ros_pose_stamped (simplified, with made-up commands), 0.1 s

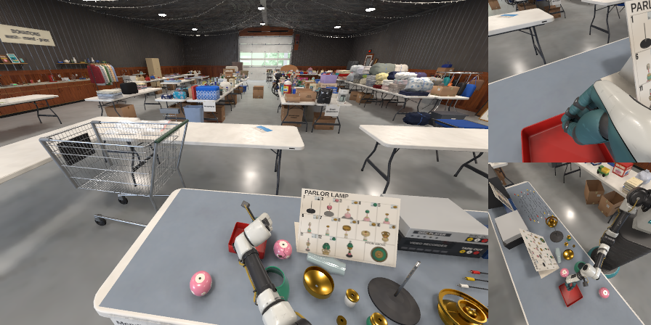R 633 -329 880, 62 17 -77, 26 -97 0, 0, tips 14 44 123, 18 52 125, 4 49 124, -13 50 122, -28 53 110. Base. Camera 81 -40 1530, 81 -35 -47, -40 -92 0
pose: {position: {x: 0.6329, y: -0.3294, z: 0.8801}, orientation: {x: -0.931, y: -0.124, z: -0.340, w: 0.045}}
gripper: {position: 0.0000}
thumb: {thumb_x: 0.0137, thumb_y: 0.0443, thumb_z: 0.1229}
index: {index_x: 0.0185, index_y: 0.0521, index_z: 0.1254}
middle: {middle_x: 0.0036, middle_y: 0.0488, middle_z: 0.1243}
ring: {ring_x: -0.0127, ring_y: 0.0505, ring_z: 0.1220}
little: {little_x: -0.0278, little_y: 0.0529, little_z: 0.1096}
base: {forward: 0.0000, left: 0.0000, turn_left: 0.000}

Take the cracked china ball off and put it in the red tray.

pose: {position: {x: 0.6338, y: -0.3294, z: 0.8796}, orientation: {x: -0.931, y: -0.123, z: -0.339, w: 0.046}}
thumb: {thumb_x: 0.0167, thumb_y: 0.0583, thumb_z: 0.1169}
index: {index_x: 0.0195, index_y: 0.0411, index_z: 0.1214}
middle: {middle_x: 0.0036, middle_y: 0.0488, middle_z: 0.1233}
ring: {ring_x: -0.0127, ring_y: 0.0545, ring_z: 0.1230}
little: {little_x: -0.0288, little_y: 0.0558, little_z: 0.1106}
base: {forward: -0.0001, left: 0.0000, turn_left: 0.000}
